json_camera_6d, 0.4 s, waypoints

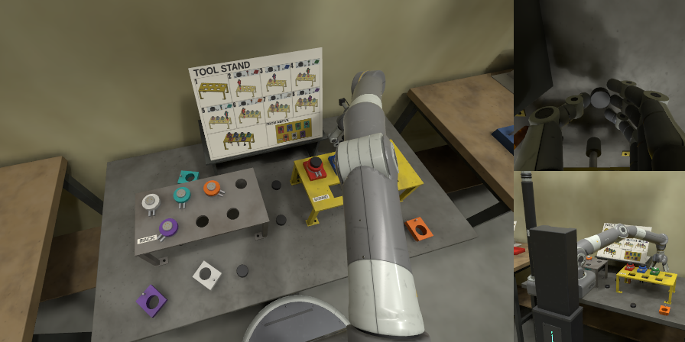R 353 -117 979, 2 53 85, 97 -22 11, 33, tips 0 -27 175, 30 21 177, 0 29 178, -30 21 177. Base. Camera 839, 0 -54 -84
{"arm": {"position": [0.353, -0.117, 0.979], "rotation": [-0.247, -0.816, 0.522, 0.969, -0.222, 0.113], "gripper": 0.033, "thumb": [0.000, -0.027, 0.175], "index": [0.030, 0.021, 0.177], "middle": [0.000, 0.029, 0.178], "ring": [-0.030, 0.021, 0.177]}, "base": [0.000, 0.000, 0.000]}

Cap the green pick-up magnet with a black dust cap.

{"arm": {"position": [0.357, -0.184, 0.857], "rotation": [-0.247, -0.814, 0.526, 0.968, -0.227, 0.103], "gripper": 0.018, "thumb": [0.000, -0.021, 0.174], "index": [0.030, 0.021, 0.177], "middle": [0.000, 0.019, 0.176], "ring": [-0.030, 0.022, 0.177]}, "base": [0.000, 0.000, 0.000]}
